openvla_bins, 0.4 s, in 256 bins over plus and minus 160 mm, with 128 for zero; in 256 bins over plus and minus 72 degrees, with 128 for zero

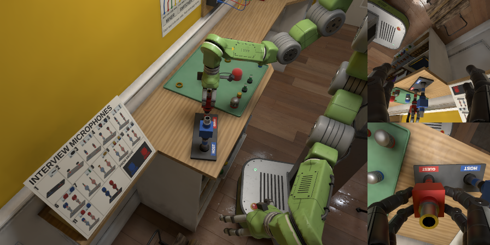R 105 -101 1116, 0 65 76, -10 76 -65, 46, tips 19 -31 146, 18 31 146, -18 31 146, -18 -31 146. L 189 276 773, -18 21 96, -94 26 -23, 126, tips 18 74 147, 18 -74 147, -18 -74 147, -18 74 147. Base. Camera 946, 0 -65 -76

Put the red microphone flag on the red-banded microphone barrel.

129 132 132 128 128 128 63 128 128 128 128 128 128 128 128 128 128 128 128 128 128 128 128 128 128 255 128 128 128 128 128 128 128 128 128 128 128 128 128 128 128
